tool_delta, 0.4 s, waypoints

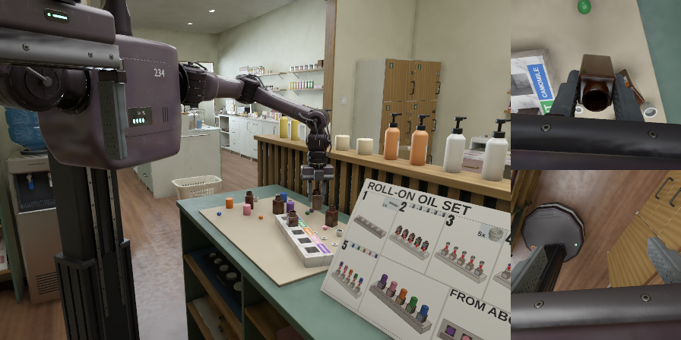R -165 51 268, 0 100 0, -43 0 -90, 110. L 219 376 1146, 1 100 0, 100 -1 0, 34. Base. Camera 478, 0 23 97, 100 1 0

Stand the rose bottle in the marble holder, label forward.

R500501501500500500500 L352451492500500486489 B500500500
